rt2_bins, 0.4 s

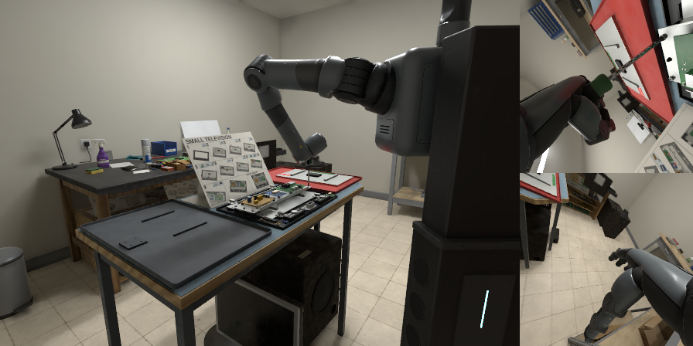R 469 -515 183, 0 0 -100, 98 21 0, 96, tips 17 -26 116, 31 121 114, 6 122 115, -20 122 111. L 596 295 176, 77 62 -16, -60 78 18, 0, tips 23 -36 94, 25 -44 67, 6 -39 65, -13 -37 59. Base. Camera -684 453 370, 98 2 -22, 1 -100 -1

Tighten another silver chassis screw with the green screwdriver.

0 128 128 128 128 128 128 0 128 128 128 128 128 128 128 128 128 128 128 128 133 119 128 128 127 86 255 128 128 128 128 128 128 128 128 128 128 128 128 128 128 128
